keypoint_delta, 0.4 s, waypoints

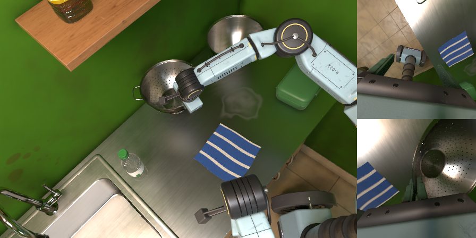R -107 834 542, -18 94 28, -50 -33 80, 6. L 37 724 124, 0 100 0, -1 0 100, 110. Camera 1910, -14 86 50, 99 16 0

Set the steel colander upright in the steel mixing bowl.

R593425580495497507502500497 L500500500
